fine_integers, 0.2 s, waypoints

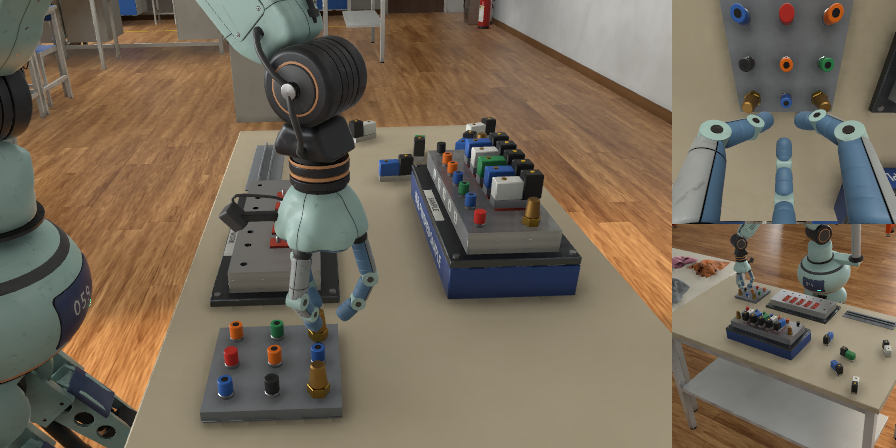R 410 -250 913, 0 0 -100, 55 83 0, 26, tips 0 -21 146, 18 11 146, -18 11 147. Base. Camera 381 -812 1294, 7 89 -44, 100 -9 -2
41017,-25032,91314,-9056,-30077,25,2630,0,-2110,14639,1827,1055,14611,-1840,1066,14681,0,0,0

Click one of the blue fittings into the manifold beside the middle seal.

40785,-24909,90082,-9050,-30079,32,2637,0,-2119,14639,1865,1064,14624,-1860,1093,14612,0,0,0
